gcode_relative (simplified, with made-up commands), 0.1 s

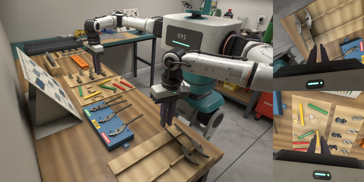R 422 -362 93, 0 0 -100, 0 -100 0, 18. L 386 181 77, 0 0 -100, 96 -27 0, 15. Base. Camera 763 508 521, -50 -69 -53, -81 58 1

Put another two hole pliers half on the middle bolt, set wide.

T1 G91 G1 X0.0 Y0.0 Z0.0 A0.0 B0.0 C0.0 S17.7
T2 G91 G1 X-2.5 Y9.9 Z-6.5 A0.0 B0.3 C1.7 S15.2
